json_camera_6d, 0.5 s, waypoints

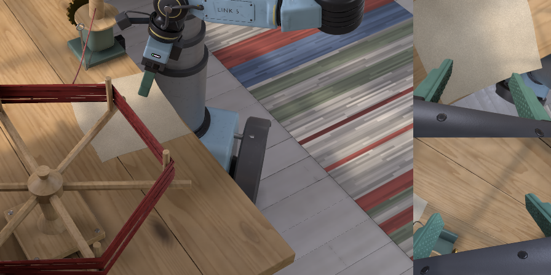R -498 -251 1335, -4 67 74, -98 -18 11, 110. L -121 -125 1432, -30 66 69, 14 -69 71, 76. Camera 1067, 4 -67 -74
{"right": {"position": [-0.498, -0.251, 1.335], "rotation": [-0.210, 0.717, -0.665, -0.977, -0.182, 0.112], "gripper": 0.110}, "left": {"position": [-0.121, -0.125, 1.432], "rotation": [-0.944, -0.310, -0.116, 0.137, -0.686, 0.714], "gripper": 0.076}}

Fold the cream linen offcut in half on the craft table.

{"right": {"position": [-0.499, -0.251, 1.335], "rotation": [-0.210, 0.717, -0.665, -0.977, -0.181, 0.113], "gripper": 0.110}, "left": {"position": [-0.154, -0.110, 1.433], "rotation": [-0.579, -0.648, 0.495, 0.810, -0.390, 0.438], "gripper": 0.082}}
